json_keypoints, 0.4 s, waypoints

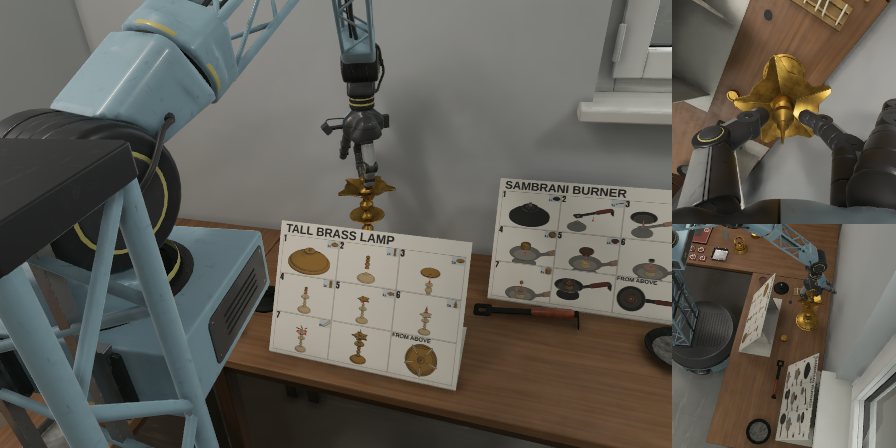R 833 -115 283, -1 0 -100, 91 41 -1, 39, tips 0 -32 176, 30 124 157, 0 30 178, -30 124 157. Camera -279 -336 805, 83 23 -50, 22 -97 -7
{"arm": {"points": [834.3, -116.0, 402.7, 806.2, -127.5, 282.8, 860.4, -103.4, 282.5], "thumb": [0.0, -32.1, 175.8], "index": [30.3, 124.4, 157.3], "middle": [0.0, 30.5, 177.9], "ring": [-30.3, 124.2, 157.1]}}

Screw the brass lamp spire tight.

{"arm": {"points": [833.9, -117.0, 402.8, 822.2, -144.1, 282.8, 844.0, -88.7, 282.9], "thumb": [0.0, -32.3, 175.8], "index": [30.3, 124.5, 157.5], "middle": [0.0, 30.7, 177.9], "ring": [-30.3, 123.9, 157.4]}}
